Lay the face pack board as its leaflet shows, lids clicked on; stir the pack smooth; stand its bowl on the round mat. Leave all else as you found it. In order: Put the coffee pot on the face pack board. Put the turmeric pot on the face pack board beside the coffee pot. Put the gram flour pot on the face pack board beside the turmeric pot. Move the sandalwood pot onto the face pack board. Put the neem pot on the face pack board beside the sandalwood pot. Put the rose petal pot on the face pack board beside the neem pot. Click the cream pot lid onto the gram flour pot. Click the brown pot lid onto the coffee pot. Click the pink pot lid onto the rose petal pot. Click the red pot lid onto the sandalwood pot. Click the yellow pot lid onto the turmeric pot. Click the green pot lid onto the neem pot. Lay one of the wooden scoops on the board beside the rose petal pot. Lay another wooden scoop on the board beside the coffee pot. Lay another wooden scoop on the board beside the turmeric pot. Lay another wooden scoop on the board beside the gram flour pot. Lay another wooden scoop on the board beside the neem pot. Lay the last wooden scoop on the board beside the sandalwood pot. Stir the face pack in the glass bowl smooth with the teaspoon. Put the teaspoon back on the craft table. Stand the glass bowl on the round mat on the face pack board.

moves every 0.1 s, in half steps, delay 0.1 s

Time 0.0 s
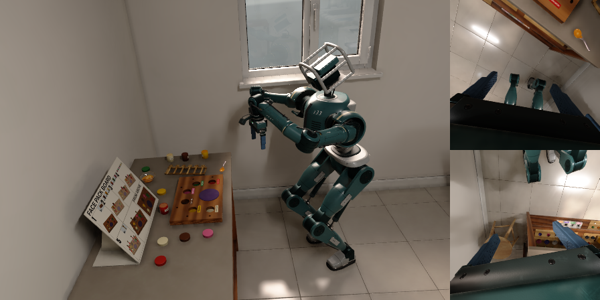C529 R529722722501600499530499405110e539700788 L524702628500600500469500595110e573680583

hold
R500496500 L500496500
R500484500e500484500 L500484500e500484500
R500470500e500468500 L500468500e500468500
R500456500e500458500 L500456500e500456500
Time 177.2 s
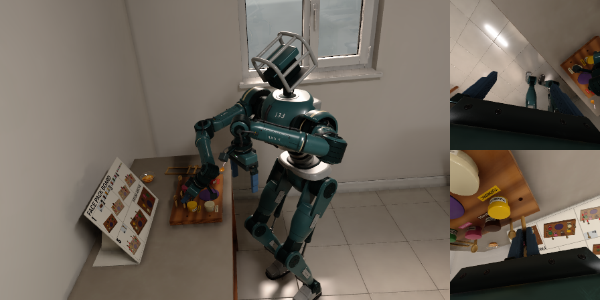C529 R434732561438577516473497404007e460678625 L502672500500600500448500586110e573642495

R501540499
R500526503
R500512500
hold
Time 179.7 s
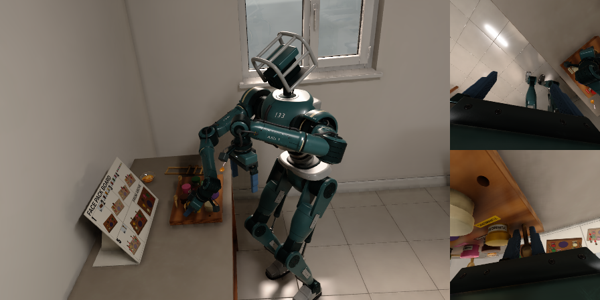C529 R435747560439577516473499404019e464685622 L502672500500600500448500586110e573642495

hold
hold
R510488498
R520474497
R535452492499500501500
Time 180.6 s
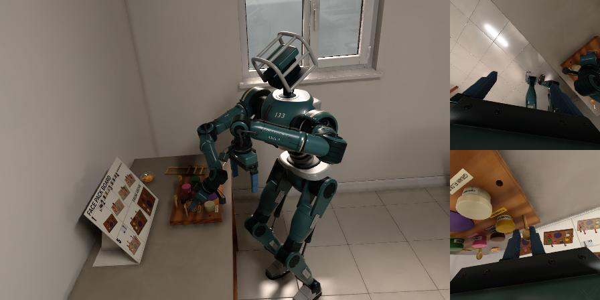C529 R443735559438577513473495404019e462680623 L503672500500600500448500586110e573642495

R447462573454518508500e438478617
R434466584448518505500e444496640
R434466586448518503500e457498650
R440472589446518498500e474504655
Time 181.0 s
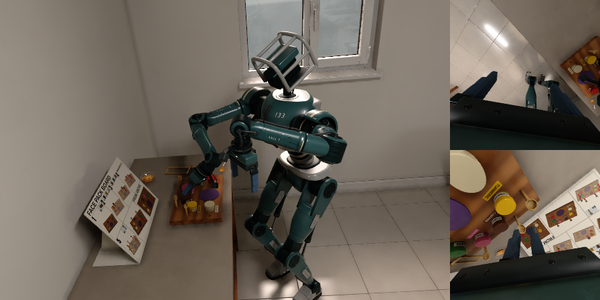C529 R434726572434575497464465414019e450675644 L502672500500600500448500586110e573642495

R451482589446516496500
R460496597446516490500
R468508603449514484500
R473512607447514480500
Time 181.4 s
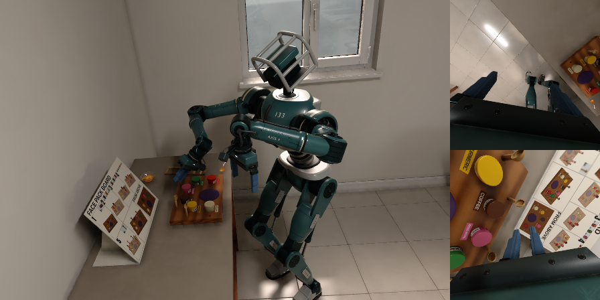C529 R423722591435572476453437438019e448677677 L502672500500600500448500586110e573642495

R474514605449514476500
R477516605450514471500
R481518604454514467500
R490522604457512464500
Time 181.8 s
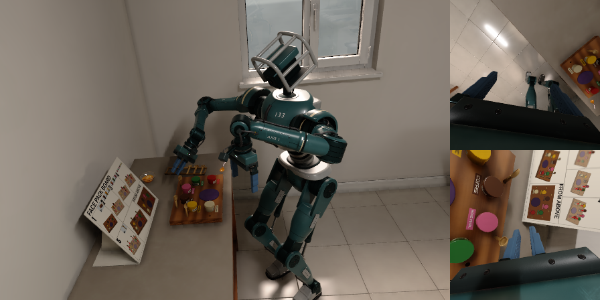C529 R418725612444570456436429469019e460676710 L502672500500600500448500586110e573642495

R495526601458512460500
R502528585465510464500
R506528566474508469500
R511530555480506472500
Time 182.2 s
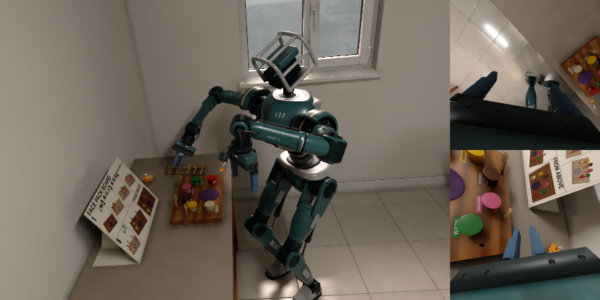C529 R417730633458568440418444495019e475670727 L502672500500600500448500586110e573642495

R513530553481506471500
R515532553482506469500
R515532553484506471500
R518532553484506468500
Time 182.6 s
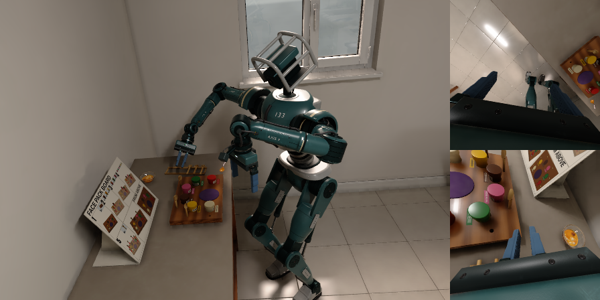C529 R420736644468566432408462506019e481667732 L502672500500600500448500586110e573642495

R521538565484506462500
R524542573483508457500
R520532560486506465500
R511520538492504476500
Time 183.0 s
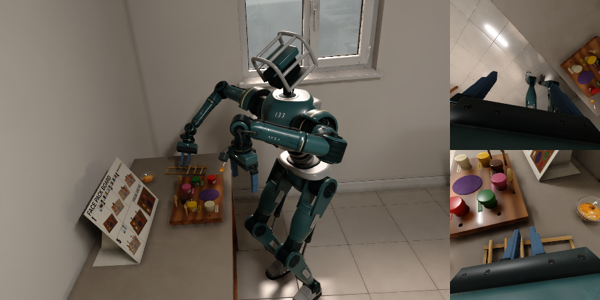C529 R424744657482565426402488513019e483665733 L502672500500600500448500586110e573642495

R505510515495502487500
hold
hold
R500500500
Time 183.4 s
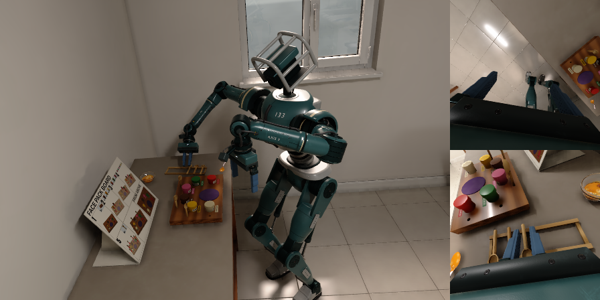C529 R425746662488563424401500516019e483666733 L502672500500600500448500586110e573642495

R500502500
R503508500
R507518501
R510528501
R508536500500502500500
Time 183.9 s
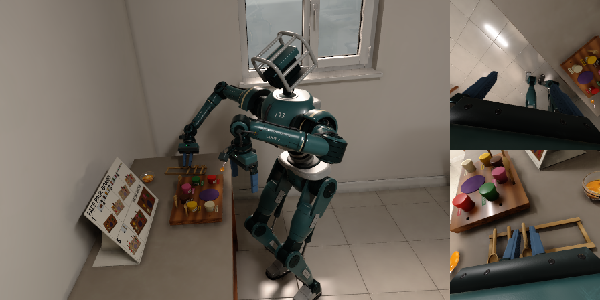C529 R426748663488563424401500516019e483666733 L502672500500600500448500586110e573642495

R506532500
R500522500
hold
R500504500
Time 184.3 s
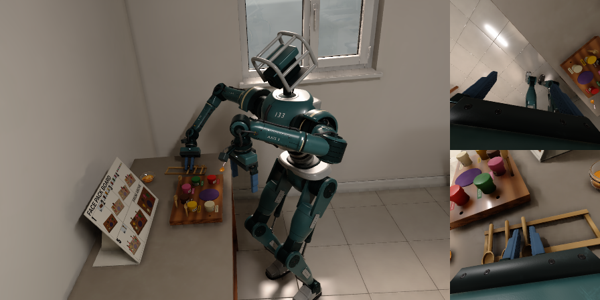C529 R427754663487563424401500516019e481668732 L502672500500600500448500586110e573642495

hold
R500500500500500500480
R500500500
hold
hold
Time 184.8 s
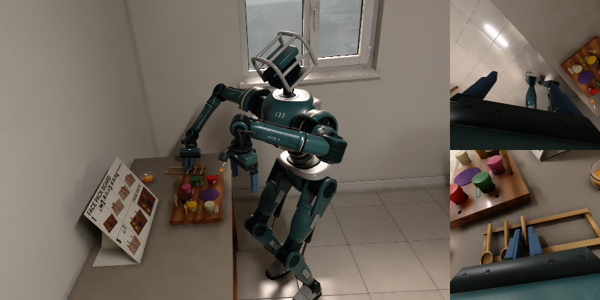C529 R427755663487563424401500516010e480669731 L502672500500600500448500586110e573642495

hold
hold
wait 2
R500488497501500501500
R498472493502498504500
